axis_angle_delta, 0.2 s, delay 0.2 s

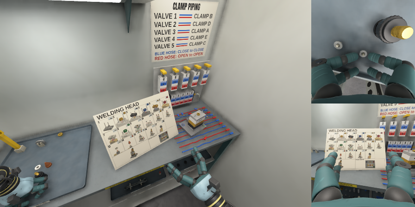R 356 -64 1012, 76 64 7, 64 -77 0, 112, tips 19 -66 131, 19 66 131, -19 66 131, -19 -66 131. L 170 550 855, -1 0 -100, 76 -65 0, 17, tips 19 17 109, 19 -17 109, -19 -16 109, -19 17 109. Base. Camera 135 15 1466, 77 12 -62, 16 -99 0

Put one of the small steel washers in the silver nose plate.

right position: 0.0 0.0 0.0; rotation: 0.84 0.54 0.04 0.1; thumb: 0.0 0.0 0.0; index: 0.0 0.0 0.0; middle: 0.0 0.0 0.0; ring: 0.0 0.0 0.0
left position: 0.0 0.0 -0.5; gripper: 1.8; thumb: 0.0 0.0 0.0; index: 0.0 0.0 0.0; middle: 0.0 0.0 0.0; ring: 0.0 0.0 0.0
base: 0.0 0.0 0.0
